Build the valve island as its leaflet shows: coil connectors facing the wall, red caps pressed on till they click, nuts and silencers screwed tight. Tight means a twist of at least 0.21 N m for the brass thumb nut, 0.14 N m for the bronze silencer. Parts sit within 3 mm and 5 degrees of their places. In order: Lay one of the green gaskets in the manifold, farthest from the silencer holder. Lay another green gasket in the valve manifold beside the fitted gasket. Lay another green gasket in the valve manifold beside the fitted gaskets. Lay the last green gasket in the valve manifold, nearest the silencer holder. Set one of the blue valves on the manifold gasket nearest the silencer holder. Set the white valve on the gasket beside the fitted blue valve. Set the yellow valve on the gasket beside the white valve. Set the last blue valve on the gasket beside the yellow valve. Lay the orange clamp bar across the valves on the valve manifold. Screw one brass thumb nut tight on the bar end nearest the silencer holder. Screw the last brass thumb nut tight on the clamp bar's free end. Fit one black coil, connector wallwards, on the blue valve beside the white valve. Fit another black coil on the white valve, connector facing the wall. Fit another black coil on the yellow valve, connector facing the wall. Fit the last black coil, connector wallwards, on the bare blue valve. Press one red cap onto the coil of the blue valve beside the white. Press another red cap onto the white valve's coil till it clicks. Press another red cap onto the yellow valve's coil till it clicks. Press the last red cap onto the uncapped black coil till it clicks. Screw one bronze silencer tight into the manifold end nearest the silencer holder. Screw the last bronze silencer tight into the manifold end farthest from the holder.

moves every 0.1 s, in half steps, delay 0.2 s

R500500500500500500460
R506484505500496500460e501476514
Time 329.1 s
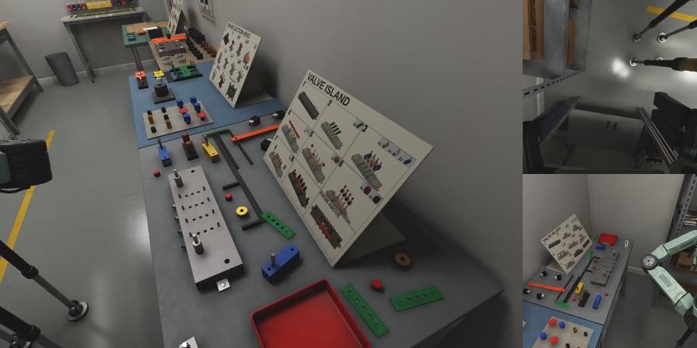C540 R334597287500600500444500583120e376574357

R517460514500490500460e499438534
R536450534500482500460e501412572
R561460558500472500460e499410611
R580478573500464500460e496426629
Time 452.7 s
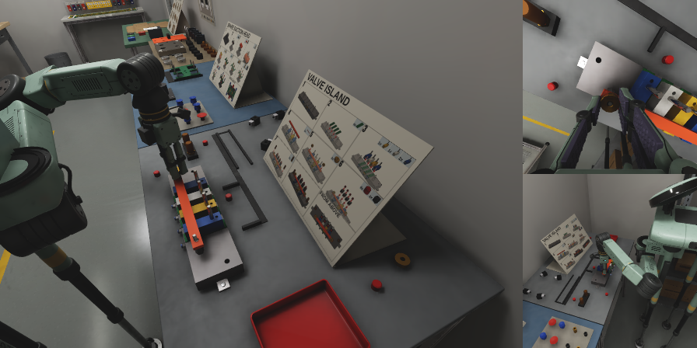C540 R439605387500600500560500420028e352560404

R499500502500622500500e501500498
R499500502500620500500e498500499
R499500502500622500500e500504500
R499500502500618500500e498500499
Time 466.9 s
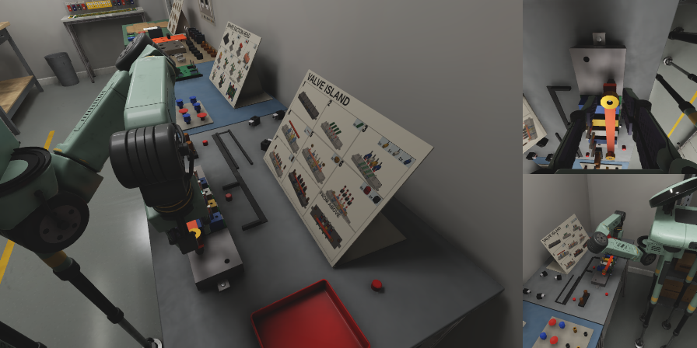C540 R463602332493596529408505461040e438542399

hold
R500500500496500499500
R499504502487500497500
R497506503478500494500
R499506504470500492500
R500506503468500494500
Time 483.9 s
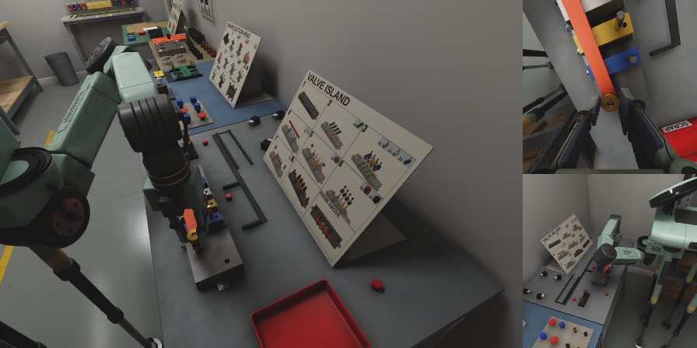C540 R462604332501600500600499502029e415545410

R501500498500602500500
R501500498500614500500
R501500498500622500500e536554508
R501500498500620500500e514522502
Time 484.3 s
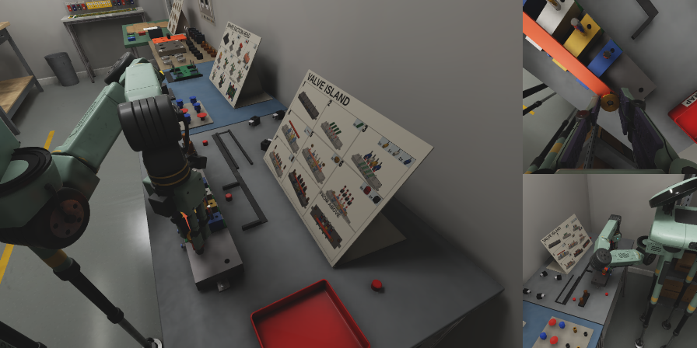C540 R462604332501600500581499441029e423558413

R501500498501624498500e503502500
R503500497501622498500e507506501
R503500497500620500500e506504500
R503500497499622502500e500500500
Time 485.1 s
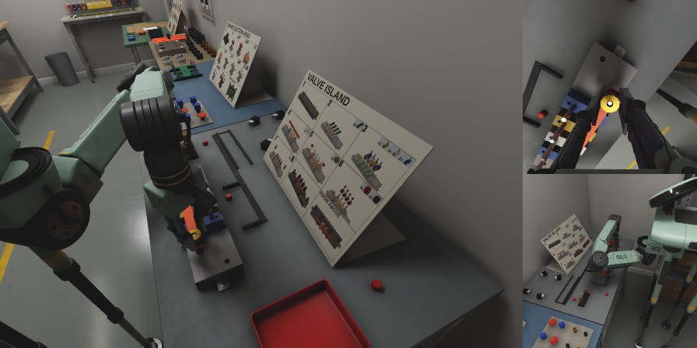C540 R463604332500600500426501433029e425560413

R500500500500622500500e500502500
R500500500502618501500e497492500
R500500500502620501500e500498500
R500500500500620500500e500502500
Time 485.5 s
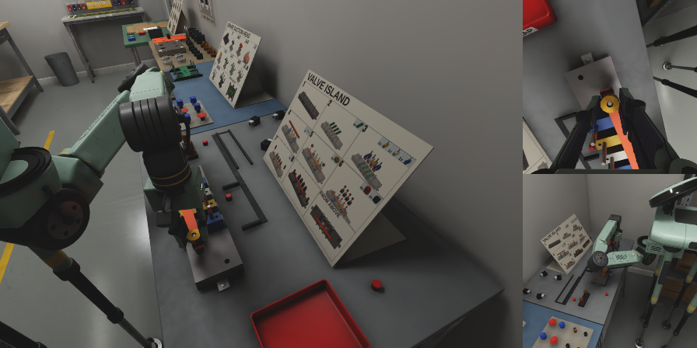C540 R462604332500600501401500516029e426560413

R500500500500620500500e500502500
R503500500501622498500e500498500
R503500500501618498500e500500500
R503500500500620500500e498498499
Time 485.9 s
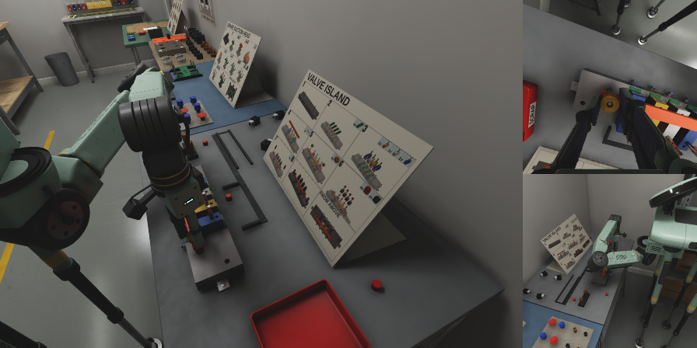C540 R462604332501600501461500592029e426561413

R501500498500620500500e504506498
R501500498501616498500e506508500
R501500498501604498500e516522500
R501500498500582500500
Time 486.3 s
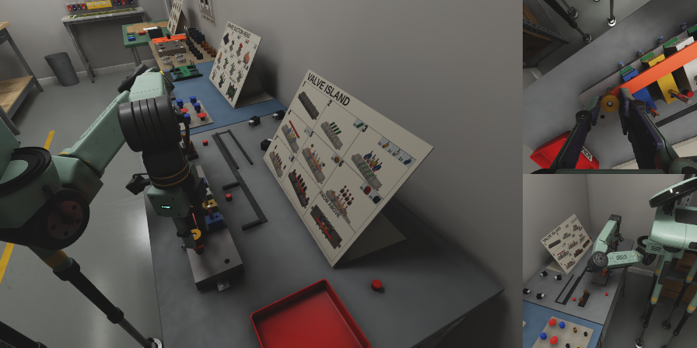C540 R462604333501600501535499594029e426562413

R501500498500548500500
hold
hold
hold
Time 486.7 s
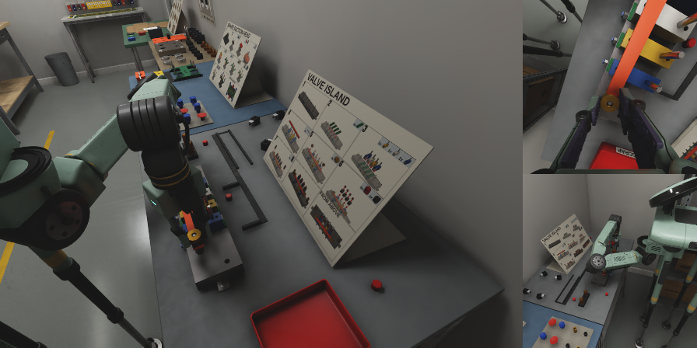C540 R462604333501600501569499572029e429567413

R501502498500462500506e484474500
R501500498498422499500
R500500500498396499500e457434494
R500500500497386500500
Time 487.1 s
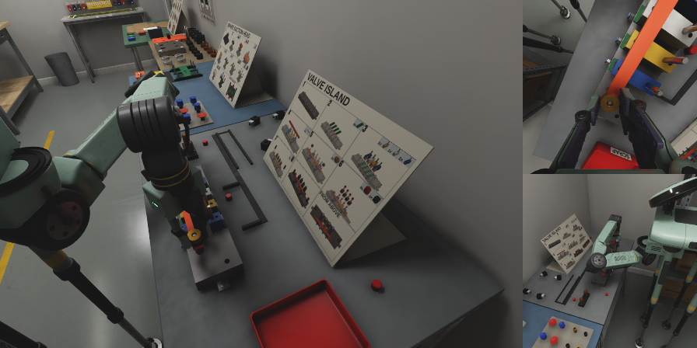C540 R463605332502600501547498588035e426562413

R500500500497380500500e461442490
R500500500497380500500e477468493
R500500500498382499500e494490498
R500500500498380499500e500502500
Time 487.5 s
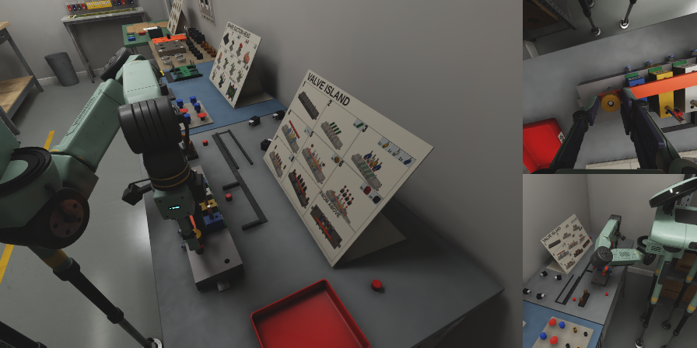C540 R463605332501600501463500593035e419550411

R500500500498380499500e502506501
R500498500499380502500e502502501
R500498500499382502500e500498500
R500500500500382500500e497496500
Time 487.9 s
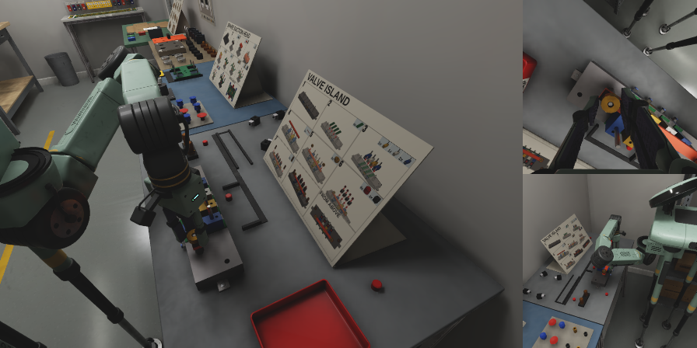C540 R463604332500600501404500529035e419550411

R500502500498382499500e496500502
R500500500498378499500e499504502
R500500500500380500500e502506504
R500500500500380500500e499500502
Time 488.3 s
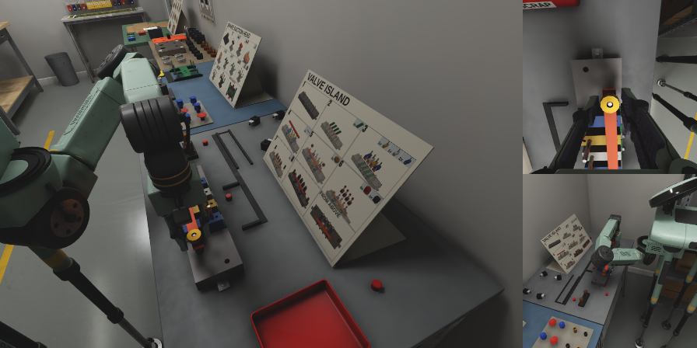C540 R463604332500600500416500445035e419550411

R500500500498380499500e494498500
R500500500498382499500e494498500
R500500500497382500500e497500500
R500500500499378502500e500500500
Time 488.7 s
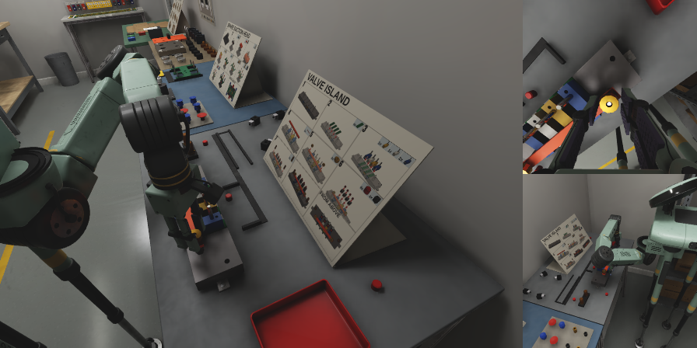C540 R463604332501600500490500401035e418550411

R500500500500382500500e503502500
R500500500500382500500e500498500
R498500499498380499500e497496500
R500500500498382499500e491488498
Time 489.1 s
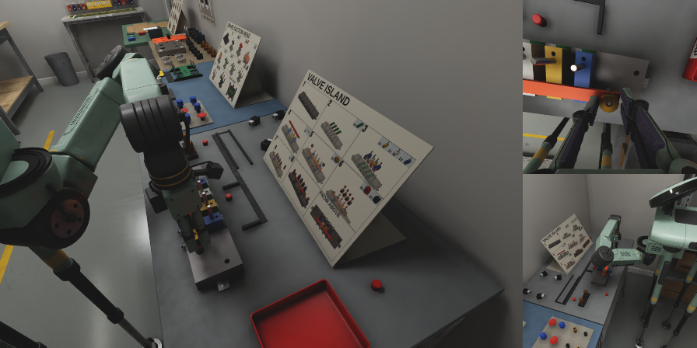C540 R463604332501600500571499430035e418550411

R500500500500398500500e484474491
R500500500499418502493e493488496
R500500500499454502500e503506503
R500500500500484500500
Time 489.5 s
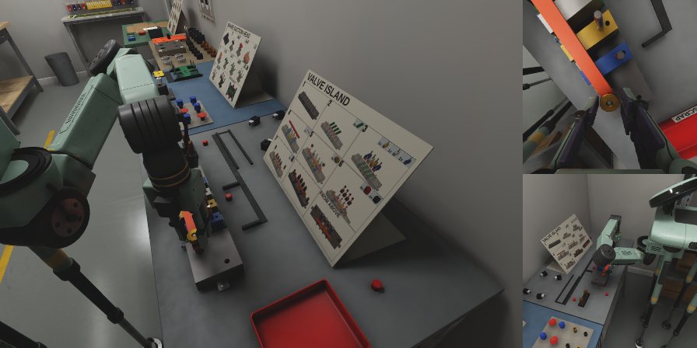C540 R462605332501600500600499498034e416547410

hold
R503500500500500500497
hold
R503500500498500499496
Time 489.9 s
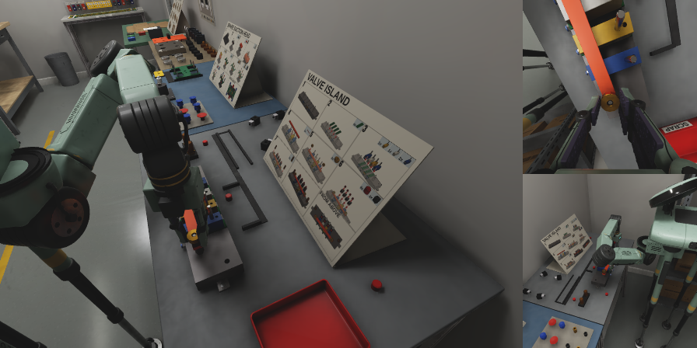C540 R462604332501600500600499505029e416547410

R501500498498502499508
hold
hold
R503500500501500498500
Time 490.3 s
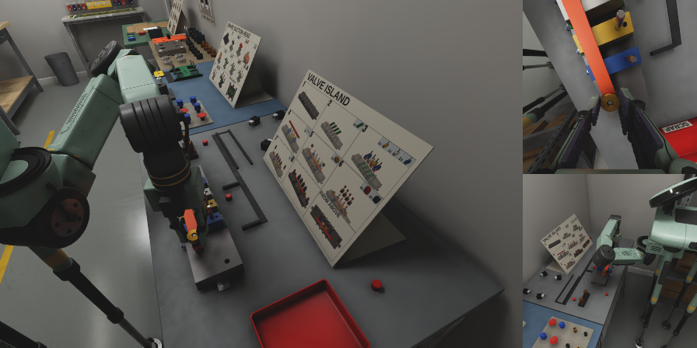C540 R462604332501600500600499505029e416548410

hold
hold
R501500498498538499500
R501500498500576500500e534554516
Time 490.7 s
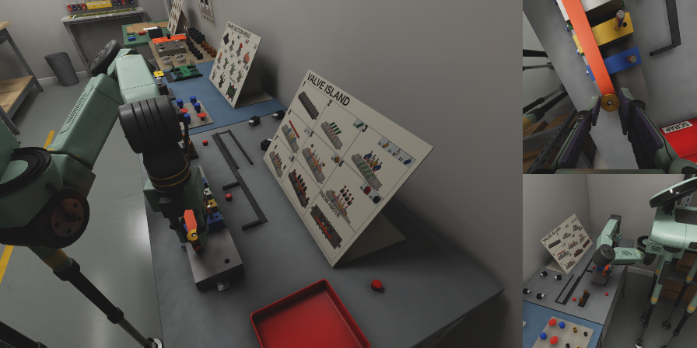C540 R462604332501600500600499502029e416547410

R501500498500602500500
R503500500500616500500
R501500498500622500500e526544507
R501500498500622500500e509514502
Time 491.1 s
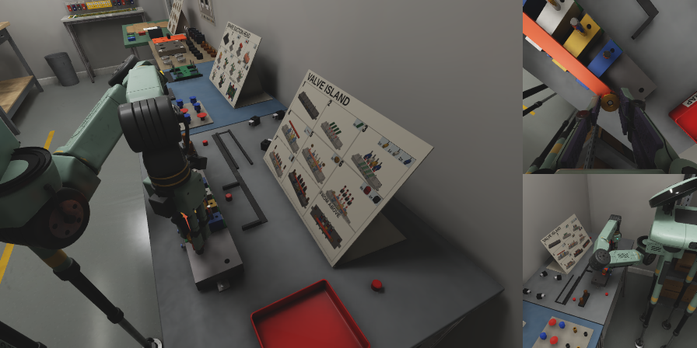C540 R462604333500600500573500432029e424560413

R503500497500620500500e499498502
R503500497500622500500e497494500
R503500497500622500500e497494500
R503500497498622499500e503506500
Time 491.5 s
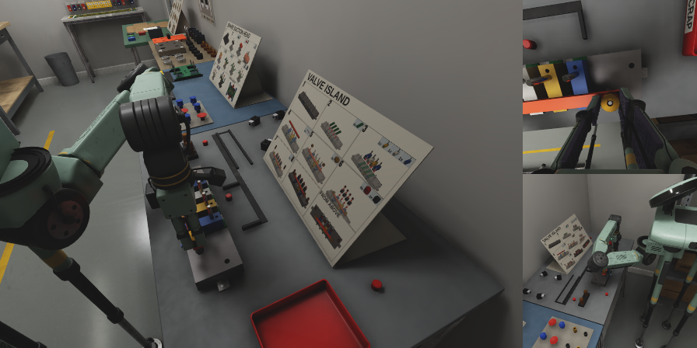C540 R462604333500600500505500400029e425561413

R500500497498622499500e503508500
R500500497500624500500e500498500
R500500497500622500500e497492497
R500500497500624500500e504502498
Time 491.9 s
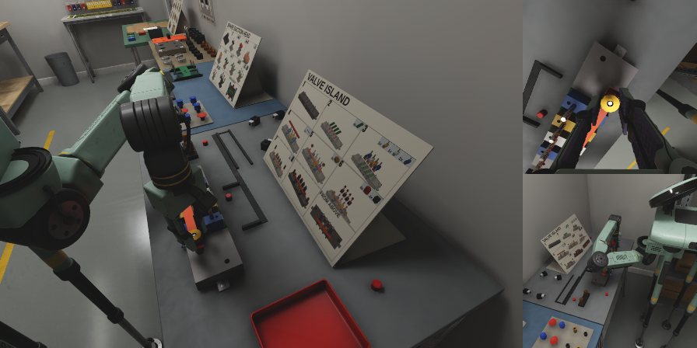C540 R463605333500600500426501433029e425561413

R500500497500622500500e506506500
R500500497502620501500e503498500
R500500497502620501500e500496500
R498500499500622500500e498500499
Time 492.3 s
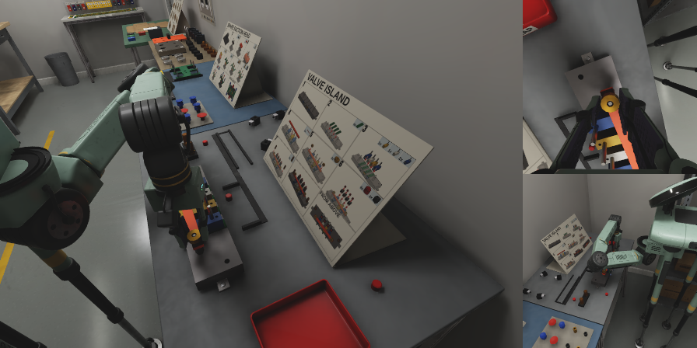C540 R463605332501600501401501516029e426561413

R500500500500620500500e499504502
R500500500502620501500e506506500
R501500498502620501500e506504500
R501500498502620501500e500496500
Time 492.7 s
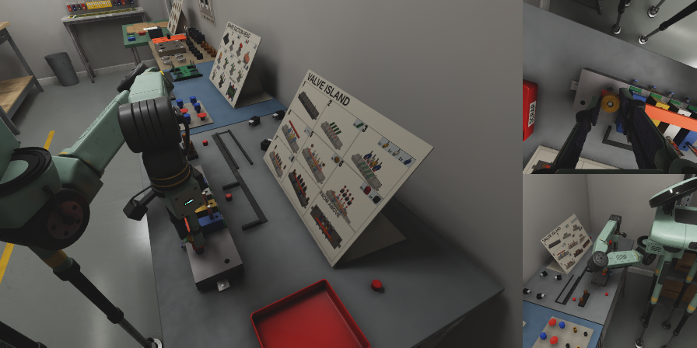C540 R462605332501600501460500592029e426561413

R501500498500622500500e494492500
R501500498501616498500e506512502
R501500498501602498500
R501500498500584500500e528546501
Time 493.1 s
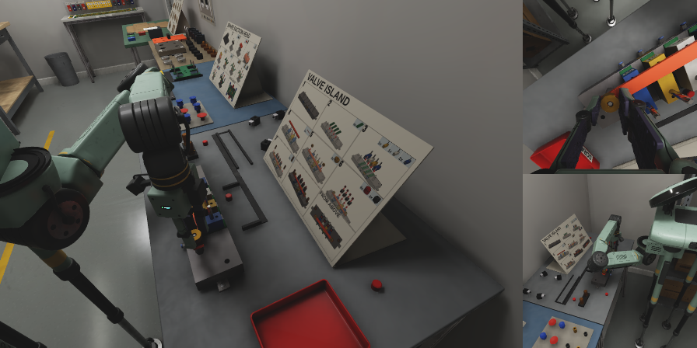C540 R462605332501600501535499594029e426562413

R501500498500548500500
hold
hold
R501500498498464499510
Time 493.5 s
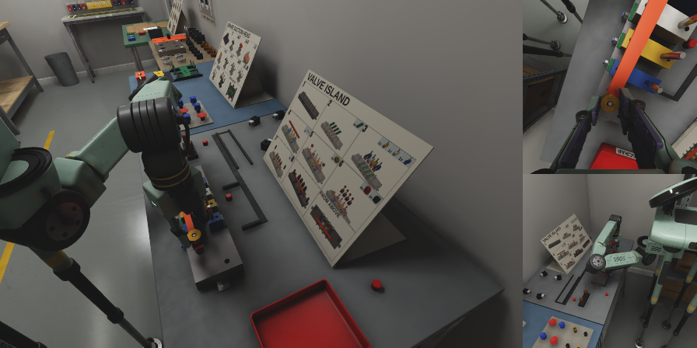C540 R462605332501600501568499573029e430568413

R501500498498424499506
R501500498500396500500e460432497
R500500500500386500500
R500500500498380499500
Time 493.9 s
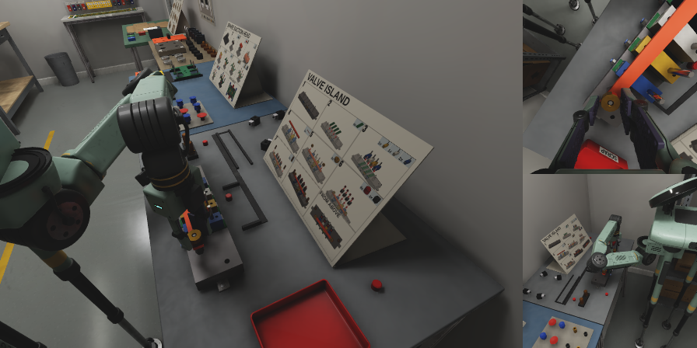C540 R463605332501600501529499596035e425560413

R499500502498380499500e470462495
R499500502497380500500e490492499
R502500501497380500500e496500502
R502500501498382499500e496498499
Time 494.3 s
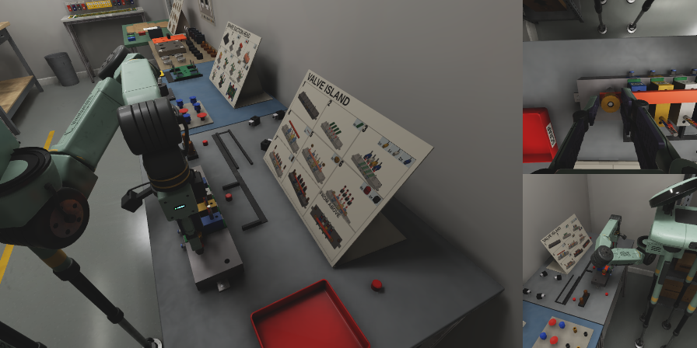C540 R463605332500600501435500576035e419550411

R500500500498380499500e498500499
R498500499498382499500e500502500
R500500500500382500500e502502501
R500500500500380500500e503502500
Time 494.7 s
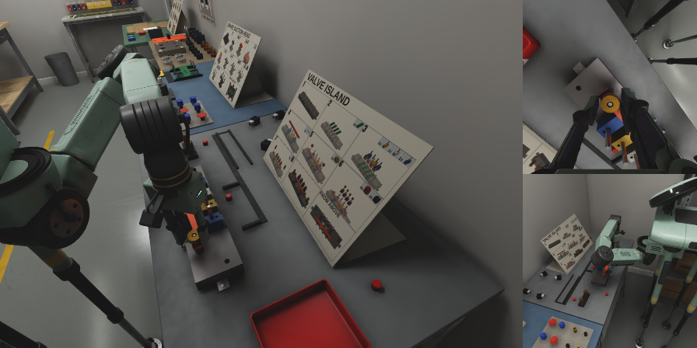C540 R463605332501600500400501508035e419550411

R500500500498380499500e497500500
R500500500498380499500e497500500
R500500500497380500500e497500500
R500500500497382500500e498500499
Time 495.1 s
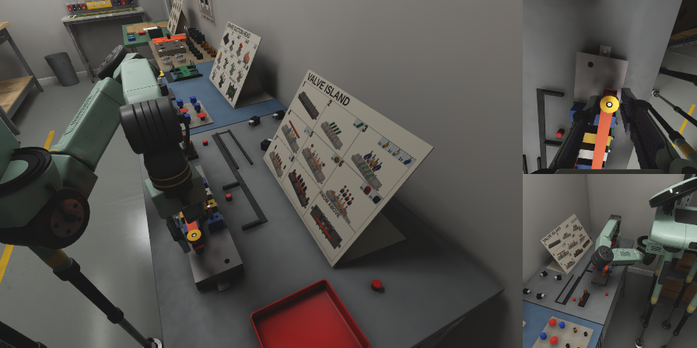C540 R463605332501600500431501427035e418550411

R500500500500380500500e502502501
R500500500500380500500e503504500
R501500498498380499500e498498499
R500500500498380499500e497498500
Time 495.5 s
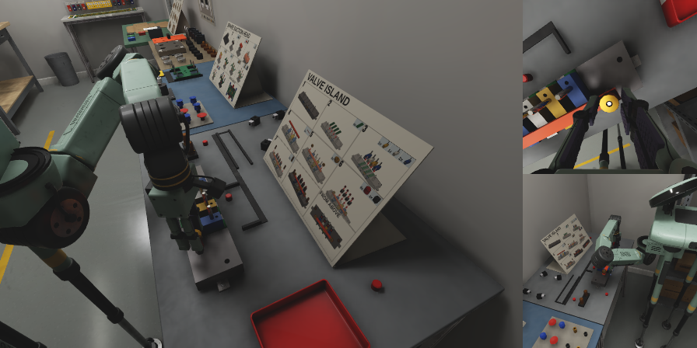C540 R463605332501600500512500401035e418550411

R500500500499378502500e500498500
R500500500499380502500e500500500
R500500500500382500500e500500500
R500500500498398499500e487482494
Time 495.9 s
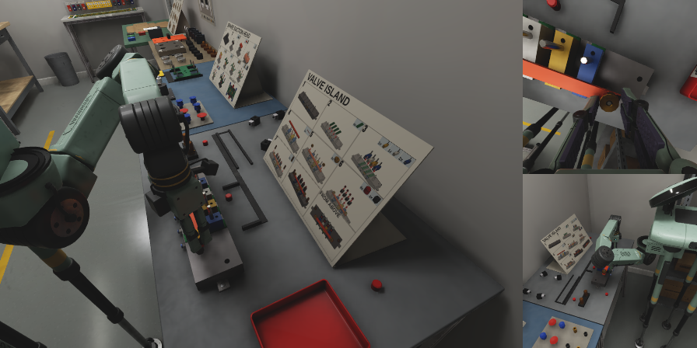C540 R463605332501600500585499447035e418550411

R500500500498420499484
R500500500500452500500
hold
R503500500500498500500
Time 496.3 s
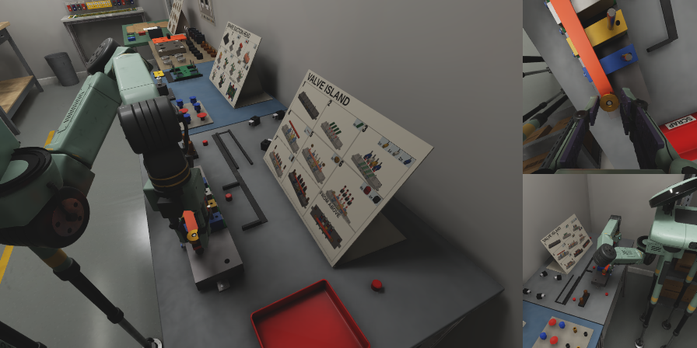C540 R462605332501600500600499504029e414544409

hold
hold
hold
hold
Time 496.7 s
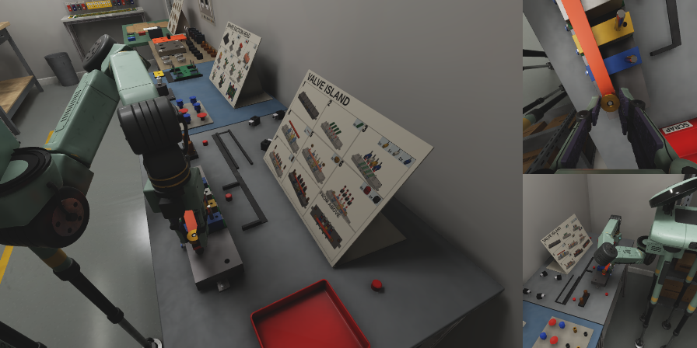C540 R462605332501600500600499505028e414544409

hold
hold
R501498498500538500500e518530513
R501498498500576500500
R501498498500604500500
